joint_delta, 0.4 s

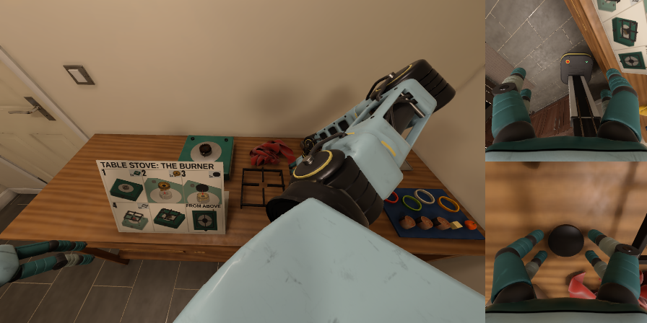R joints 36 109 -100 98 -72 28 121, 157 -591 27, 0 0 -100, 82 57 0, 62, tips 19 -40 131, 19 39 131, -19 39 131, -19 -39 131. L joints 72 42 -56 121 -91 115 -15, 386 142 318, 0 0 -100, 0 -100 0, 112, tips 19 66 131, 19 -66 131, -19 -66 131, -19 66 131. Torso joints 815. Base. Head -52 50. Camera 100 -63 671, 40 -51 -77, -79 -62 0

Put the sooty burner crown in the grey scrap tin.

R496613589588507589504501t500499500i500501500m500501500r500500500 L500500500499500500500500 B500500500
